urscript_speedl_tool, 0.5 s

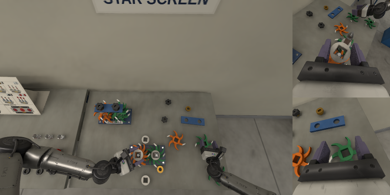R 391 842 59, 13 45 88, 99 0 -14, 67. L -41 671 -8, 81 46 37, 41 0 -91, 51. Base. Head 0 66. Camera 920, 0 91 41, 100 0 0

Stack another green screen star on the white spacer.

speedl(in_tool([-0.003, 0.003, 0.004, 0.01, 0.00, 0.00]), a=5) # right
rq_move(73) # right
speedl(in_tool([-0.012, 0.000, 0.006, 0.00, 0.00, 0.00]), a=5) # left
rq_move(139) # left
set_base([0.000, 0.000, 0.000])
set_head([0.00, 0.00])
